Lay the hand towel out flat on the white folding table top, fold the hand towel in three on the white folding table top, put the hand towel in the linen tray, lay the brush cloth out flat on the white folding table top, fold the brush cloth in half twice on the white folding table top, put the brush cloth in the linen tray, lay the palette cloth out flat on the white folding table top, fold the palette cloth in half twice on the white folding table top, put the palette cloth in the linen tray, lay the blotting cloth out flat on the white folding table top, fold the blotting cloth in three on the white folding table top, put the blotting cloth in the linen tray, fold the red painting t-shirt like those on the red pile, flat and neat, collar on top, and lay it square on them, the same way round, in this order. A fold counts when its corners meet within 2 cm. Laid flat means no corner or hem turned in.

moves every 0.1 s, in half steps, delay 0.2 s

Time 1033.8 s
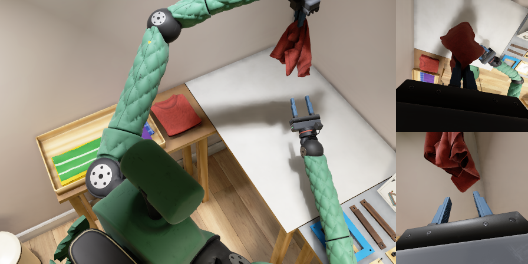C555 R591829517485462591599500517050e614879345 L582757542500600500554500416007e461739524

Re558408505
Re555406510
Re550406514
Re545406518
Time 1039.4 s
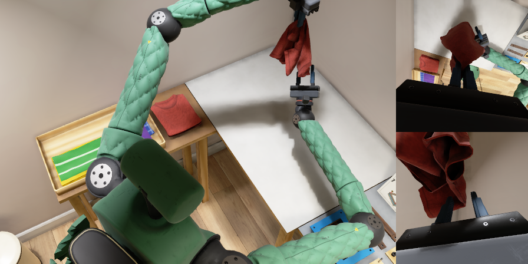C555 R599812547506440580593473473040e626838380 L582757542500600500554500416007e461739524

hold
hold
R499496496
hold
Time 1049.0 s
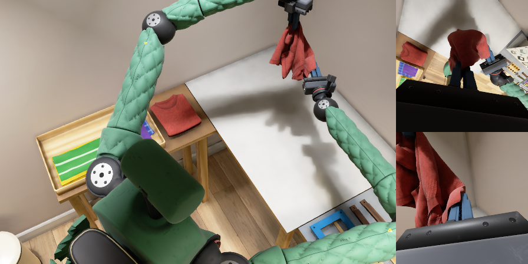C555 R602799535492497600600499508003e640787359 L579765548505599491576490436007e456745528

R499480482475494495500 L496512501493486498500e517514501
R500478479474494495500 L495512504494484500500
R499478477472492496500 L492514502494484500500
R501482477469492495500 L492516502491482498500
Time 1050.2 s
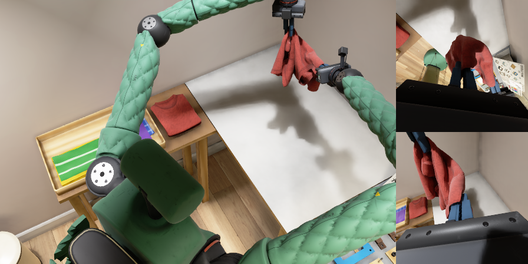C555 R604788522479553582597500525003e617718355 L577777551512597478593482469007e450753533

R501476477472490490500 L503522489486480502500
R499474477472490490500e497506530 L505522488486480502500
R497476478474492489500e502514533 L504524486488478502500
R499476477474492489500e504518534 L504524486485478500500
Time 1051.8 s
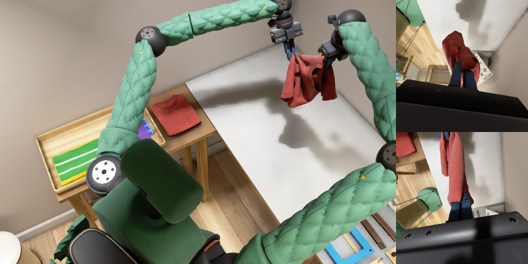C555 R604773508492599515589500545003e609715370 L583800541526581448594492534007e445771538

R497488490486498494500 L507514481488488502500
R500494494495500497500 L502502491
R502498493
hold
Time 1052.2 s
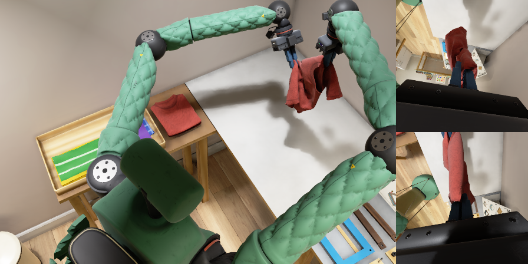C555 R604770506500600500589500546003e604712377 L585806537531575441589499546007e444776539

hold
hold
R499498498 L499496498
L501496496
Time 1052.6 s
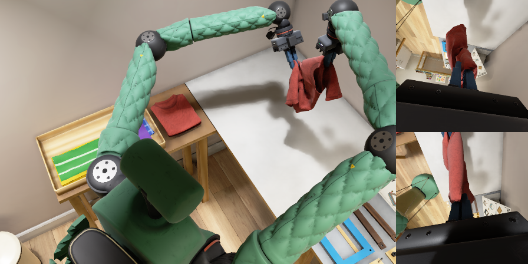C555 R604770506500600500589500546003e604712377 L585806537531575441589499546007e444776539

R501498496
hold
hold
hold
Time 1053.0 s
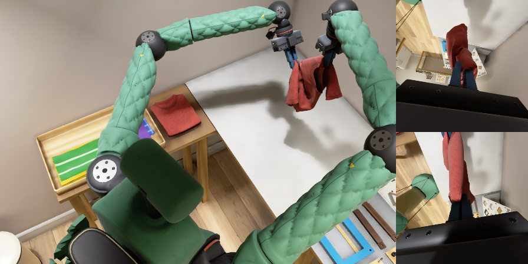C555 R604771506500600500589500546003e604712377 L585806537531574441589499546007e445776539

hold
L499498496500498500519
hold
hold
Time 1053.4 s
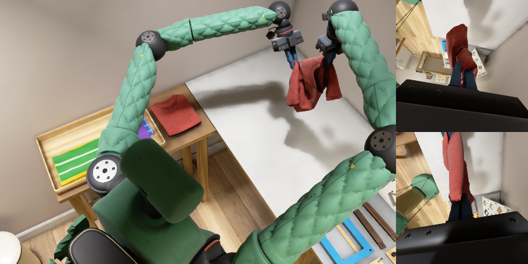C555 R604771506500600500589500546003e604712377 L585806537531574441589499546007e445776539

hold
L501496498500500500520
hold
hold
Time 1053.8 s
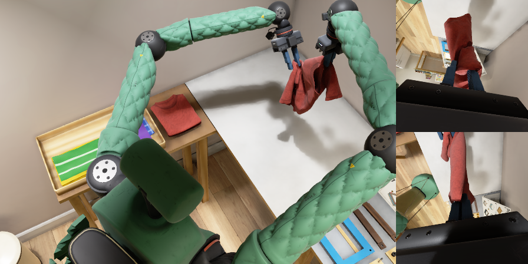C555 R604771506500600500589500546003e604712377 L585806536532574441588499547026e444776539

hold
L499494496500500500510
L495486504
L489474514
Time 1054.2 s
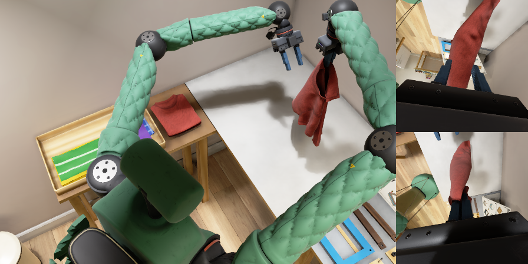C555 R604771506500600500589500546003e604712377 L586806537532574441588499547046e444776539

L485462525
L480456537
L475456549e521488494
L471460555
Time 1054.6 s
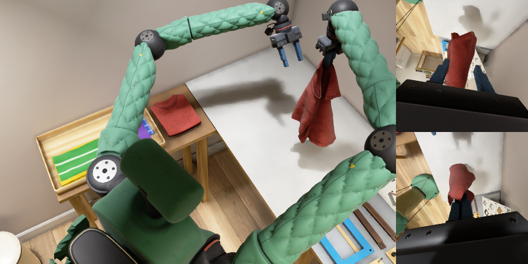C555 R604771506500600500589500546003e604712377 L584802540532574441588499547056e444775539

L469468555
L468478553
L480488531
L493494511
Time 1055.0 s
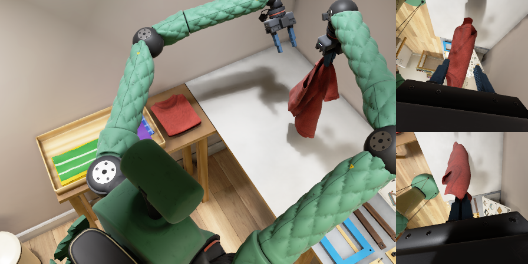C555 R604771506500600500589500546003e604712377 L578794552532574441588499547056e442772539

hold
hold
hold
hold
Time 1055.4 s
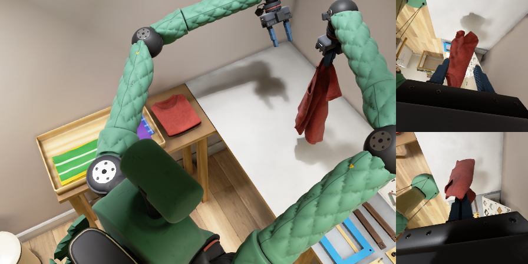C555 R604771506500600500589500546003e604712377 L575793557532574441588500547056e442772539

hold
hold
hold
hold
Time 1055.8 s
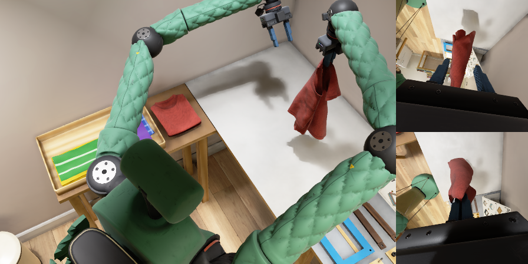C555 R604771506500600500589500546003e604712377 L575793557532574441588499547056e442772539

hold
hold
hold
hold
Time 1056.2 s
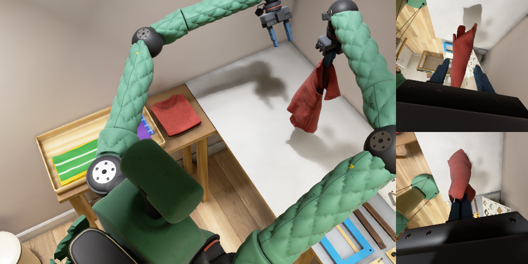C555 R604771506500600500589500546003e604712377 L575793557532574441588500547056e442772539

hold
hold
hold
hold
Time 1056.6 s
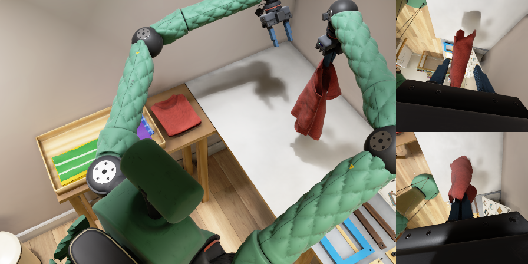C555 R604771506500600500589500546003e604712377 L575793557532574441588499547056e442772539

hold
hold
hold
hold
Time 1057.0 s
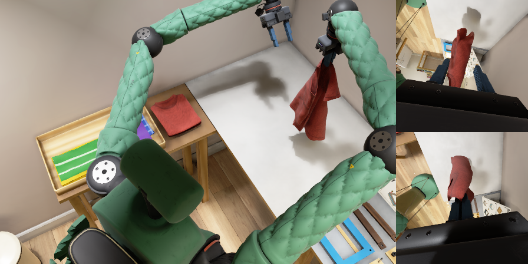C555 R604771506500600500589500546003e604712377 L575793557532574441588499547056e442772539

hold
hold
hold
hold
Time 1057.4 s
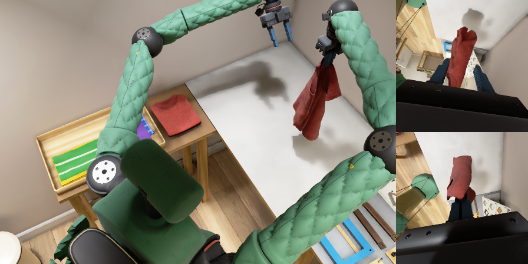C555 R604771506500600500589500546003e604712377 L575793557532574441588499547056e442772539

hold
hold
hold
hold
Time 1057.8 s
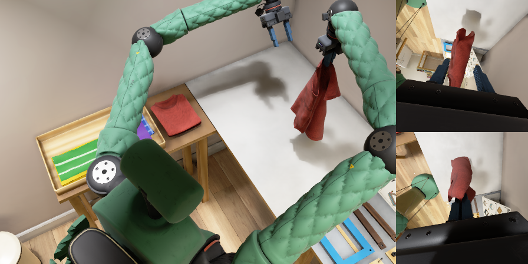C555 R604771506500600500589500546003e604712377 L575793557532574441588499547056e442772539

hold
hold
hold
hold
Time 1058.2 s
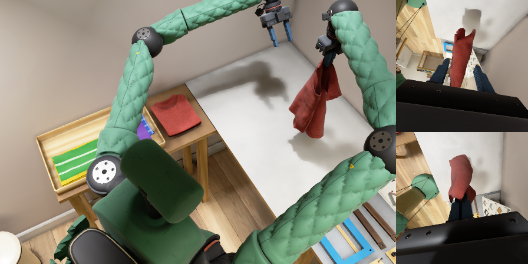C555 R604771506500600500589500546003e604712377 L575793557532574441588499547056e442772539

hold
hold
hold
hold
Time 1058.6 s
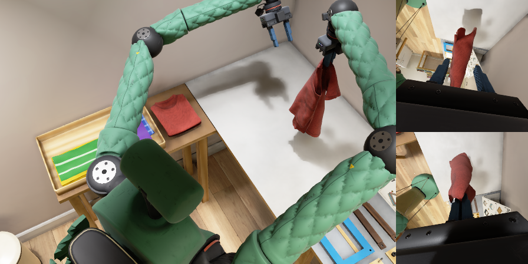C555 R604771506500600500589500546003e604712377 L575793557532574441588499547056e442772539

hold
hold
hold
hold
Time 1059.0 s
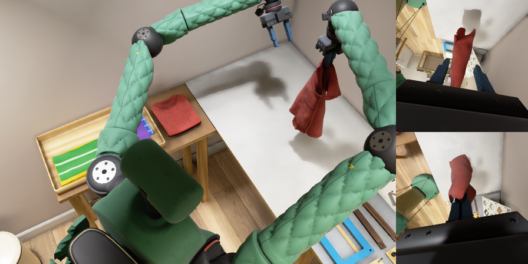C555 R604771506500600500589500546003e604712377 L575793557532574441588499547056e442772539

hold
hold
hold
hold
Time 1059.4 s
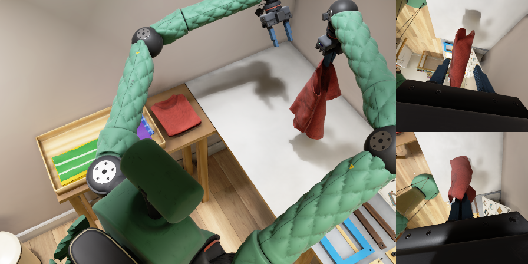C555 R604771506500600500589500546003e604712377 L575793557532574441588499547056e442772539

hold
hold
hold
hold
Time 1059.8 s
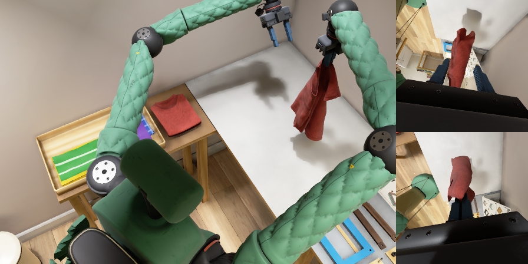C555 R604771506500600500589500546003e604712377 L575793557532574441588499547056e442772539

hold
hold
hold
hold
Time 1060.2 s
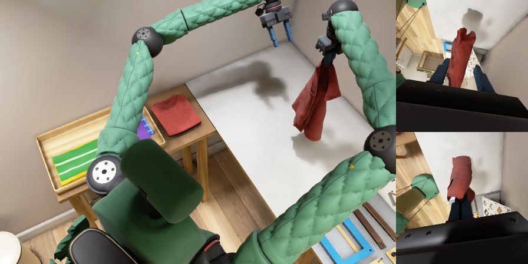C555 R604771506500600500589500546003e604712377 L575793557532574441588499547056e442772539

hold
hold
hold
hold
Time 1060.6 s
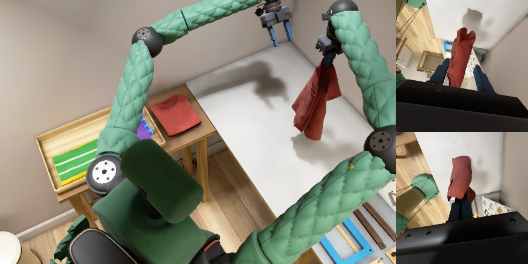C555 R604771506500600500589500546003e604712377 L575793557532574441588499547056e442772539

hold
hold
hold
hold
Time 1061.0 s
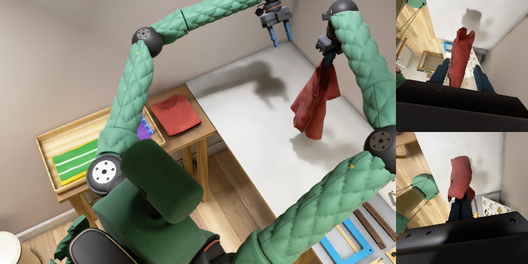C555 R604771506500600500589500546003e604712377 L575793557532574441588499547056e442772539

hold
hold
hold
hold
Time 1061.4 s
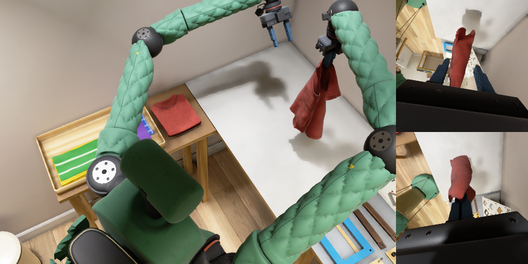C555 R604771506500600500589500546003e604712377 L575793557532574441588499547056e442772539

hold
hold
hold
hold
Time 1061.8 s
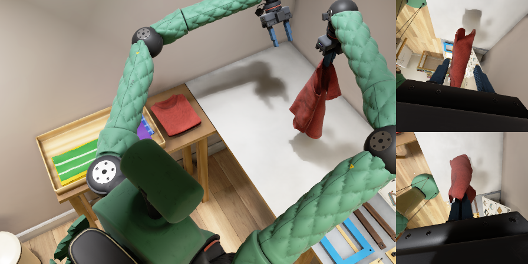C555 R604771506500600500589500546003e604712377 L575793557532574441588499547056e442772539

hold
hold
hold
hold
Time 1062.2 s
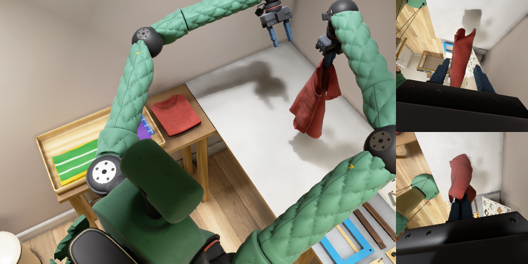C555 R604771506500600500589500546003e604712377 L575793557532574441588499547056e442772539

hold
hold
hold
hold
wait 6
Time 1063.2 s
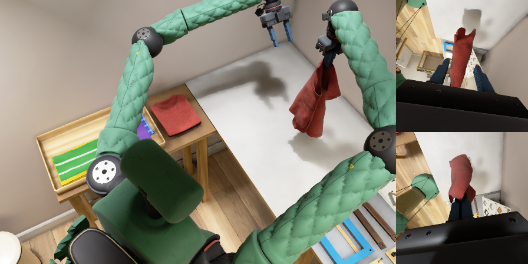C555 R604771506500600500589500546003e604712377 L575793557532574441588499547056e442772539

hold
hold
hold
hold
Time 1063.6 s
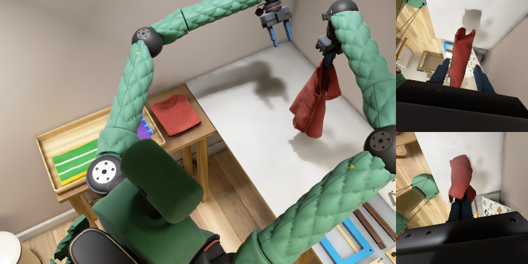C555 R604771506500600500589500546003e604712377 L575793557532574441588499547056e442772539

hold
hold
hold
hold
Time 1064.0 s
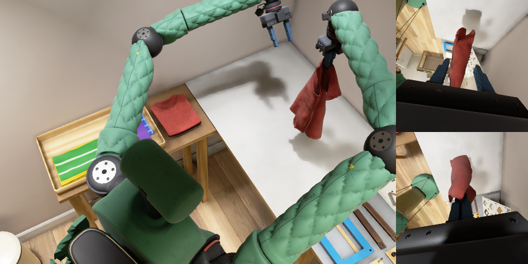C555 R604771506500600500589500546003e604712377 L575793557532574441588499547056e442772539

hold
hold
hold
hold
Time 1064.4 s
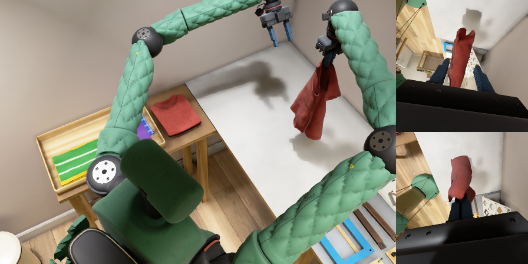C555 R604771506500600500589500546003e604712377 L575793557532574441588499547056e442772539

hold
hold
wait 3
R501496496500512500500 L495498491498498499500
R501496496500522500500e494504527 L490500486497494497500
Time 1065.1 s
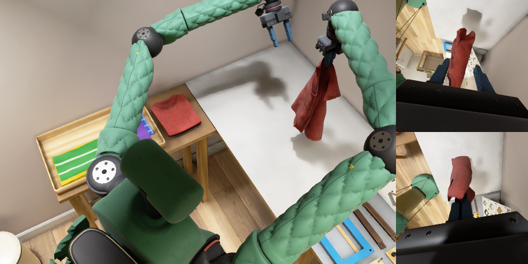C555 R604771506500600500589500546003e604712377 L575793557532574441588499547056e442772539

R499496496500526500500 L487502485496492495500
R497496497500528500500e503518524 L487500483496490495500
R498498494500528500500e514532525 L487502483494490495500
R503496495500528500500 L491500484494492495500
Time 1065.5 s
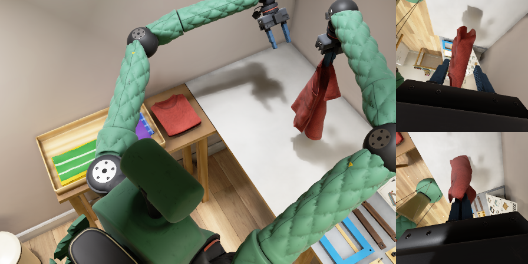C555 R604771506500600500595500531003e602710377 L573794555536572441586498551056e437773540

R505496496500528500500 L492502486496492495500
R501496496502528499500 L489502484496492493500
R498496494502528499500 L485502486496492493500
R496496495500526500500 L487502483494492495500
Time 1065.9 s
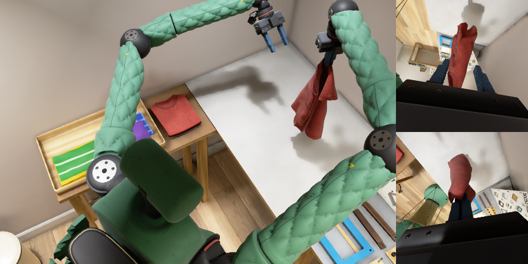C555 R605771506500600499599500511003e604712377 L571795552543569441583497556056e430775541

R499496496500526500500e502520529 L487502483494492495500
R501498498500528500500e510530526 L489502484496490495500
R503498497501528502500 L492502486496490495500
R503498495501528502500 L492502486496492495500
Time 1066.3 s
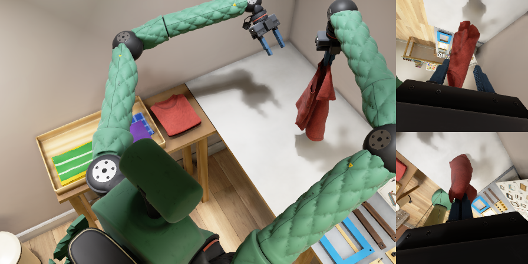C555 R604770506500600500600500491003e603711377 L568796549549564441579496561056e422778542

R501496496500528500500 L491502484494492495500
R497496497500528500500 L491500484494492493500
R497496497500528500500 L493500483496492493500
R501496496502528499500 L495504483496492495500
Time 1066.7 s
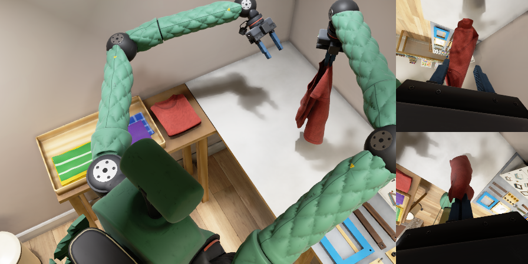C555 R605771506500600499596500471003e604712377 L566797547555561443574495567056e416781542

R501498496502526499500e501516525 L499504482496492495500e496510501
R501496496500526500500e509526524 L501504483496492495500
R501498496500528500500 L499502482496492495500
R501498496500528500500 L497504482494490495500
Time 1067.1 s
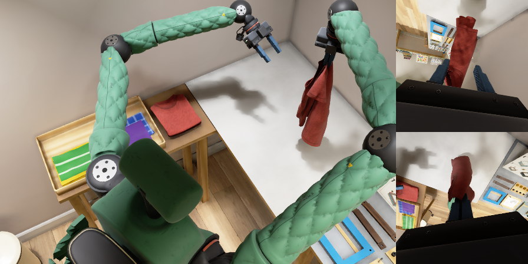C555 R604771506500600500588500452003e603711377 L565799544561556445570494571056e410783542

R498496494500528500500 L497504482494490495500
R498496494500528500500 L497502482496492495500
R501496496500528500500 L499504482496492495500
R501498496500528500500e501518525 L501504481496492493500
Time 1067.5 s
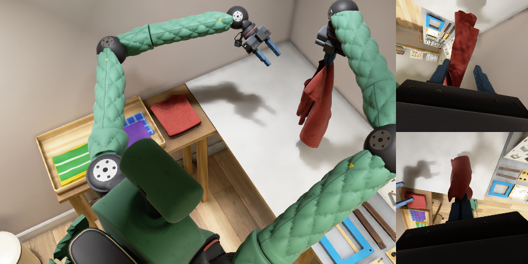C555 R605771506500600500578500437003e603712377 L565800541566553447565495575056e406784542

R501498496500526500500e511528524 L501506483494492493500
R503498495500526500500 L501506483494492495500
R503498497500528500500 L502504485496492495500
R499496496502528499500 L499504484496492495500
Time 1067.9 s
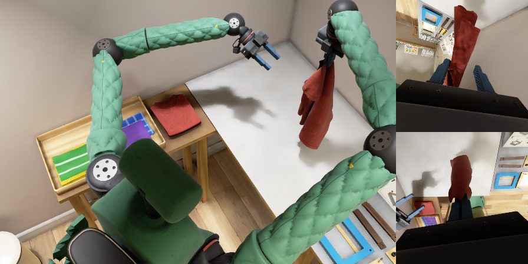C555 R604771505500600500562500421003e604712377 L565802538572547449560495580056e402787542

R497496497502528499500 L502502485496490495500
R499494496500528500500 L506502484496490495500
R501496496500528500500e500520527 L510502484496492495500
R501498498500528500500e509530524 L512504486494492495500
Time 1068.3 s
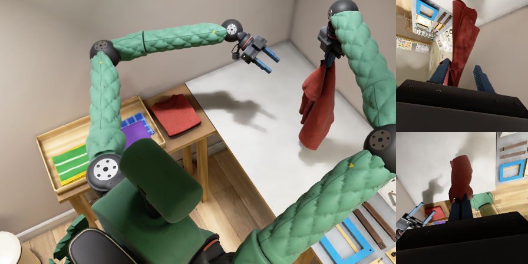C555 R604771506500600500544500410003e603711377 L565803535577543453554495584056e398788541

R503498497500528500500 L514504485494492495500
R503498495500528500500 L515504487496492495500
R498496494500528500500 L512504486496492493500
R496494495502526499500 L512502486496490493500
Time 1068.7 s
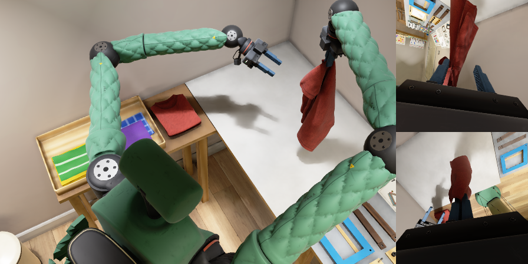C555 R605771506500600500525500403003e604713377 L568805533581539456549496587056e398790541

R497494497502526499500 L512502486496490495500
R501496496500528500500 L513502488496492495500
R501498496500528500500e502516527 L513504488494492495500
R501498496500528500500e509526524 L515506487494492495500
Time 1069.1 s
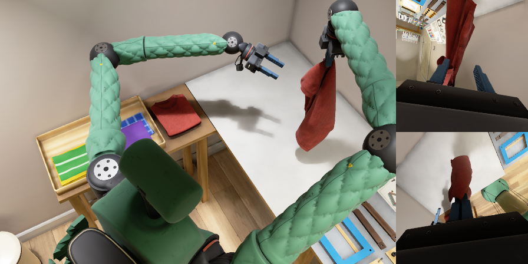C555 R604770505500600500505500400003e603711377 L571806531585534461543497590056e398791541

R501498496500528500500 L514504485496490495500
R501498496500528500500 L514502485496490495500
R499494496500528500500 L514498485496492495500
R499494496500526500500 L513502488496492495500
